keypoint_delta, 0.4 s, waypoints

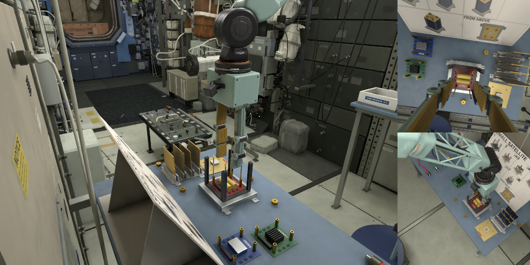R 81 369 654, -1 100 0, -50 0 87, 59. Camera 1327, -1 42 91, 100 1 0

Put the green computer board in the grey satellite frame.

R529466444497500509508501490
